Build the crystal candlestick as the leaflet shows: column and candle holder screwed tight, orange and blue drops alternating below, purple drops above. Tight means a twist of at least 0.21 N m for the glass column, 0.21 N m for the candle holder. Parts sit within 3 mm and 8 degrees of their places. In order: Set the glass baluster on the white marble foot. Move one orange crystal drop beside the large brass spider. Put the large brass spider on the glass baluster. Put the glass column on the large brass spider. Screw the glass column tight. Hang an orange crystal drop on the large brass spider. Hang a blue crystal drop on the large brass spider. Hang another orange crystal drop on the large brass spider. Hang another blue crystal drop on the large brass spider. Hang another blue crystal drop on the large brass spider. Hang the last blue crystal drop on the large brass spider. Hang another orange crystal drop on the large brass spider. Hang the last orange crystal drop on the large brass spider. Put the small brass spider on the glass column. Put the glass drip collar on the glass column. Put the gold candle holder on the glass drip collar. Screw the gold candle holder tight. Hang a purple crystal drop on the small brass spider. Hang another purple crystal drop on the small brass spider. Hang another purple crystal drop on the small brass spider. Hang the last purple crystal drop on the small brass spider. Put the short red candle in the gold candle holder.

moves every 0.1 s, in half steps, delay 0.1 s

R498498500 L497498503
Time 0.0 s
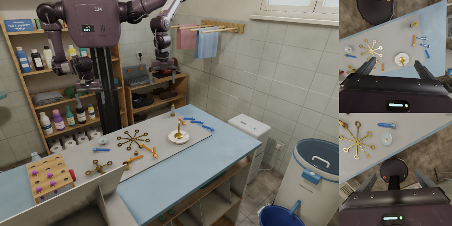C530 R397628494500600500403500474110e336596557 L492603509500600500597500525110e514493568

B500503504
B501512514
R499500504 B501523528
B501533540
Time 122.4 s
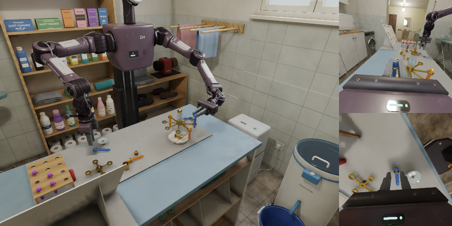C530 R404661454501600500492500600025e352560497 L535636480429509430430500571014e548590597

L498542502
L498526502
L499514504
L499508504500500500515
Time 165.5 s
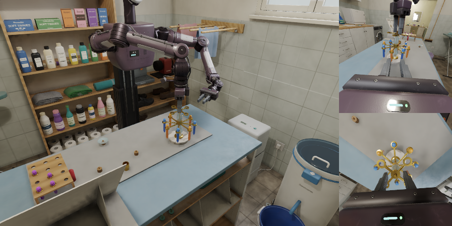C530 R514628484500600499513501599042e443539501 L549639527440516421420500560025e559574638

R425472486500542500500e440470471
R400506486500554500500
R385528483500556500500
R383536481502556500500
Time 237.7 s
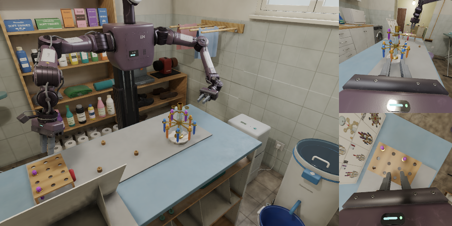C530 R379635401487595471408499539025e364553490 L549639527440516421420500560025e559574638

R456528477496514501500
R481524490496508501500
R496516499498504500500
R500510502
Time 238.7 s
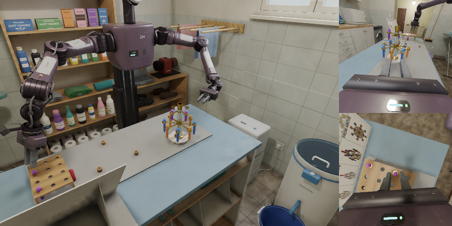C530 R368643395483594470413500550025e370558487 L549639527440516421420500560025e559574638

R503496505
R506496507
hold
hold
hold
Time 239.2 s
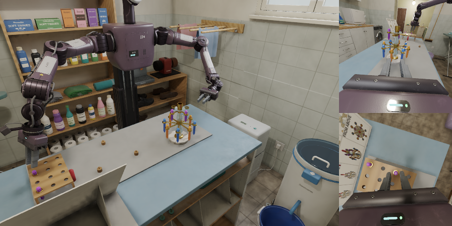C530 R369643395483594470413500550025e370558487 L549639527440516421420500560025e559574638

R498506502
R498516502
R498528500
R498536498
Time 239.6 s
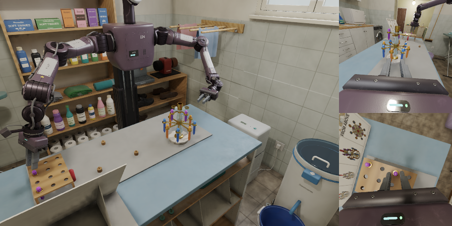C530 R369646395483594470413500550025e371559487 L549639527440516421420500560025e559574638

R498530500
R500518500
R498510502
R500504502
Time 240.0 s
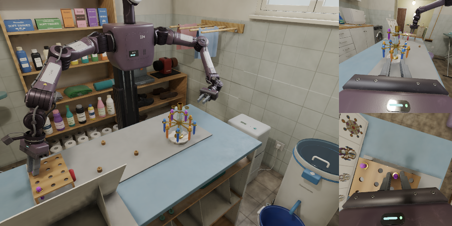C530 R368652394483594470413500550025e374563486 L549639527440516421420500560025e559574638

R501500504
hold
R499498504500502500482
hold
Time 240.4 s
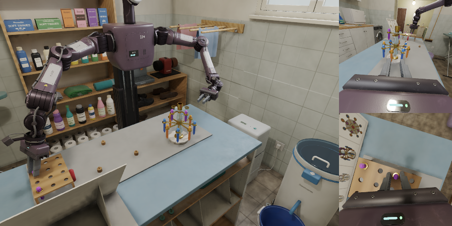C530 R368653394483594470413500550025e375563486 L549639527440516421420500560025e559574638

hold
hold
hold
hold
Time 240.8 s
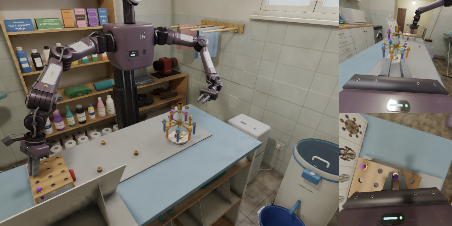C530 R368653394483594470414500551014e375563486 L549639527440516421420500560025e559574638

R499494504
R499484504
R499472504
R501454506
R504440507
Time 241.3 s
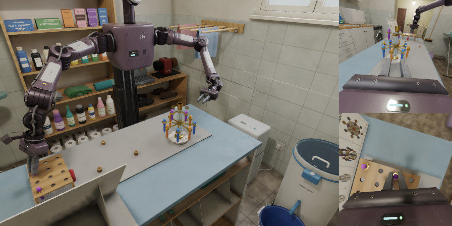C530 R368650394483594470414500551014e374562486 L549639527440516421420500560025e559574638

R501446506
R501462504
R500476502
R501486504
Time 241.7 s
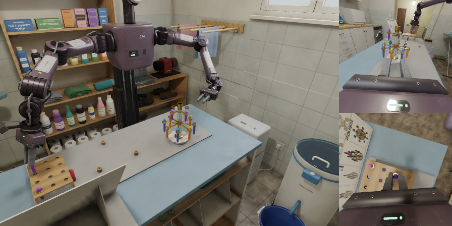C530 R368640394483594470414500550014e371557487 L549639527440516421420500560025e559574638

hold
R499496504
hold
hold
R506488509500492500500
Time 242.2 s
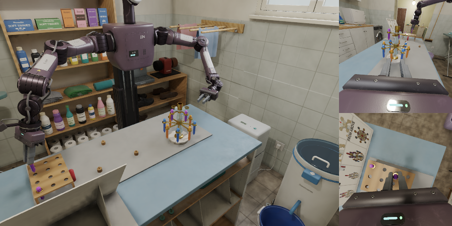C530 R368638394483594470414500551014e371557487 L548639527440516421420500560025e559574638

R515474513502484500500
R536458525506472499500
R561450535508458498500e485470507
R589456541508446498500
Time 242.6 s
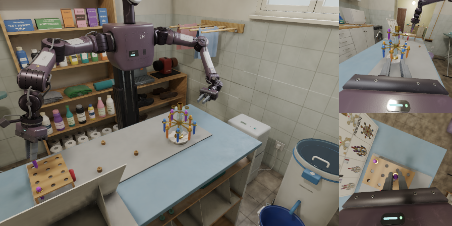C530 R373633396487595470408499539014e367554489 L548639527440516421420500560025e559574638

R611468545508440498500
R619478547505438497500
R618482551505436497500
R613482554503436495500e508486498
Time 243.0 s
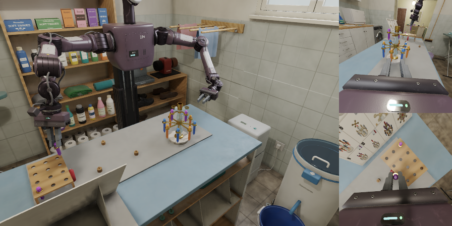C530 R396626405501596472400500495014e364550491 L549639527440516421420500560025e559574638

R609480555501434496500
R609480564502430498500
R612482571504424501500
R610482571502422502500e542482486
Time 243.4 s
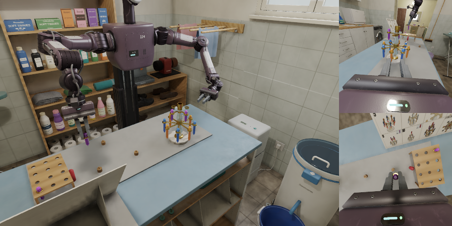C530 R421622417516596478416502446014e365547490 L549639527440516421420500560025e559574638

R608482570500424498500e544478488
R602478571499424494500e541478491
R599474574499424494500
R594474581500422498500
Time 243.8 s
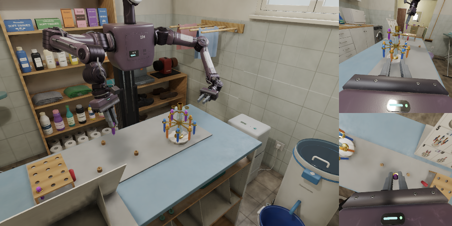C530 R446618432526596492461502408014e373543488 L549639527440516421420500560025e559574638

R591476586498420500500
R590476590498420500500
R587476593500420498500e576470499
R581478596501420496500e577472503
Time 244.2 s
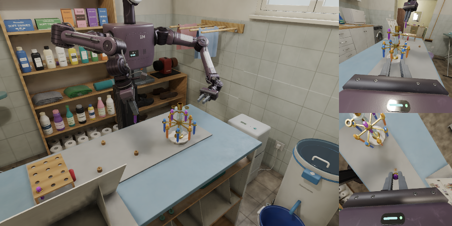C530 R467613450527596507521501402014e386538486 L549639527440516421420500560025e559574638

R575478598503420493500e579476507
R573480594503424495500e591472514
R572480592502428500500
R571480597502430500500
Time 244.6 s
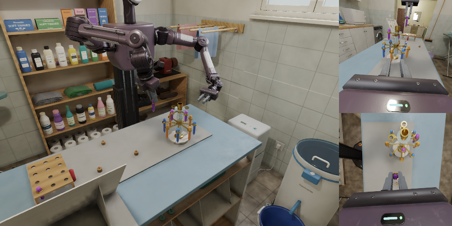C530 R486609471520595523574501433014e403531488 L549639527440516421420500560025e559574638

R569484595504432499500
R560498583505436497500
R547514563507446496500
R527522539507462496500
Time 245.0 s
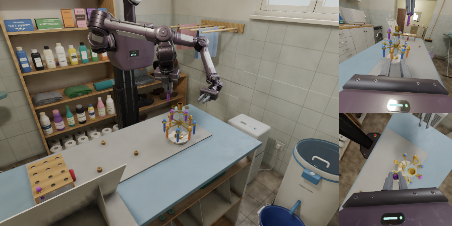C530 R502606491505594533598502479014e425527496 L549639527440516421420500560025e559574638

R514520517505476497500
R503516505
R498510500
hold
